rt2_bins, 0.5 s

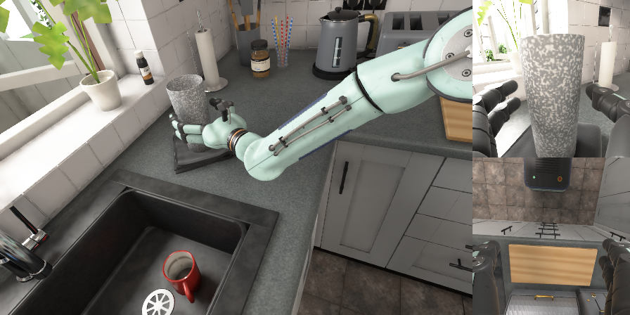R 528 65 1260, 0 0 -100, 0 100 0, 152, tips 0 -92 177, 15 90 178, -15 90 178. L 429 964 1062, 44 90 -1, 90 -44 0, 105, tips 0 66 177, 15 -62 179, -15 -61 178. Camera -76 560 1449, 64 38 -67, 40 -91 -13

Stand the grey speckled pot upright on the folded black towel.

0 128 128 128 128 128 128 0 128 128 128 128 128 128 128 128 128 119 110 131 128 128 128 74 128 126 128 128 128 128 128 128 128
